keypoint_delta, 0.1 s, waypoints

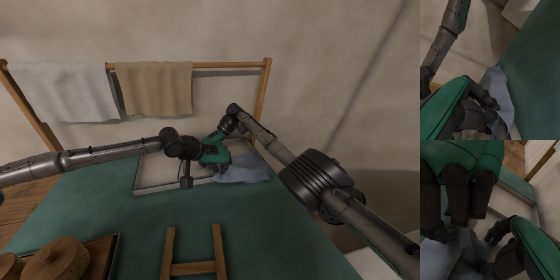R 6 405 451, 2 99 -15, -98 -2 -21, 34, tips 15 22 124, 24 72 125, 5 71 125, -10 41 67, -21 39 60. L 40 365 375, 14 92 37, -97 21 -15, 0, tips 14 -40 125, 25 -49 125, 6 -53 126, -10 -43 56, -22 -42 51. Base. Head -6 26. Camera 424, 1 55 84, 100 -1 0

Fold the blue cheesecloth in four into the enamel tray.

R502501497493502505504500499t500501500i500500500m500501501r500500500l500499499 L498499502498502497507500498t503481493i497508496m499508496r500500500l501501501 B500500500 E501503
